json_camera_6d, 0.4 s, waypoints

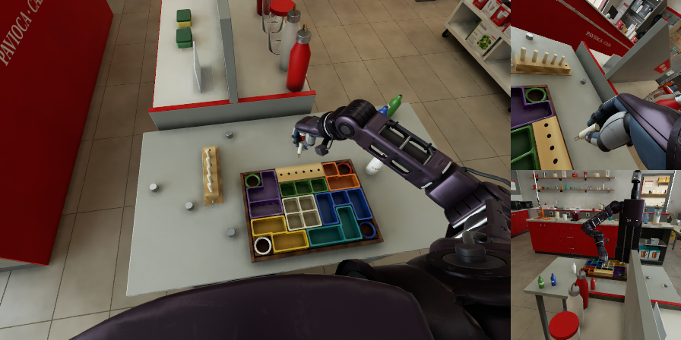R 131 -70 659, 0 51 86, -63 -67 39, 5, tips 13 31 104, 20 49 105, 5 48 105, -8 34 48, -18 34 44. Base. Camera 698, 0 -48 -88
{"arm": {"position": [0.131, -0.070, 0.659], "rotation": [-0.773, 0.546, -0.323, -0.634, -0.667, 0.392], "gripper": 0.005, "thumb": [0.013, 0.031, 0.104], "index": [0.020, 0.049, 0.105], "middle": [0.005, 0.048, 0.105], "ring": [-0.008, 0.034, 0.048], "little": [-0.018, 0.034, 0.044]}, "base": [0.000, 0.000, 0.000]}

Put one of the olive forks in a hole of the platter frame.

{"arm": {"position": [0.200, -0.047, 0.670], "rotation": [-0.773, 0.543, -0.328, -0.634, -0.664, 0.397], "gripper": 0.000, "thumb": [0.014, 0.041, 0.101], "index": [0.019, 0.043, 0.103], "middle": [0.005, 0.043, 0.103], "ring": [-0.009, 0.035, 0.047], "little": [-0.018, 0.035, 0.043]}, "base": [0.000, 0.000, 0.000]}
